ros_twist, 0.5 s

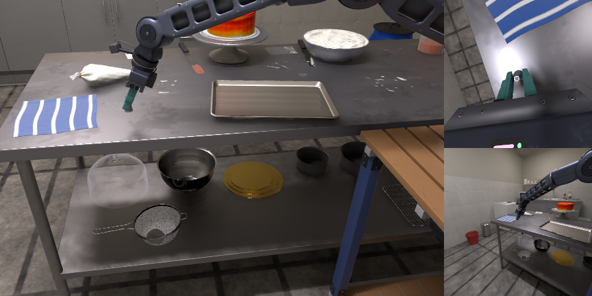R 439 934 906, 5 42 -91, 99 -11 0, 20. Camera -604 842 1411, 83 -14 -54, -16 -99 1

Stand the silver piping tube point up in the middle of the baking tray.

twist: {linear: {x: 0.045, y: -0.222, z: 0.016}, angular: {x: -0.01, y: 0.00, z: -0.17}}
gripper: {position: 0.016}
